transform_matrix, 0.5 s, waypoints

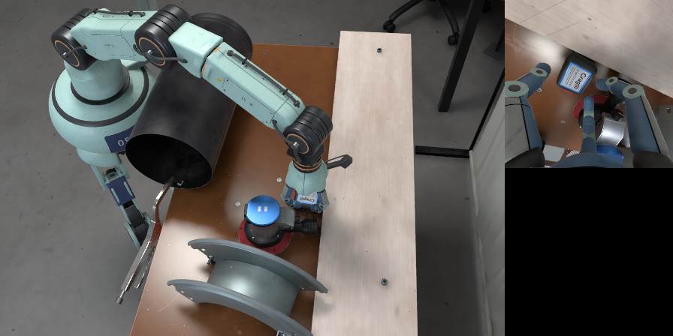R 622 208 53, 0 0 -100, 65 -76 0, 59, tips 0 -70 147, 19 11 147, -18 10 146. Camera 1111 -201 1065, -51 29 -81, 58 81 -8
matrix: 0.762 0.647 0.000 0.622 0.647 -0.762 -0.002 0.208 -0.002 0.002 -1.000 0.053; gripper: 0.059; thumb: 0.000 -0.070 0.147; index: 0.019 0.011 0.147; middle: -0.018 0.010 0.146

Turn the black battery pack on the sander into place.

matrix: 0.768 0.641 -0.001 0.622 0.641 -0.768 -0.003 0.208 -0.002 0.002 -1.000 0.023; index: 0.018 0.011 0.147
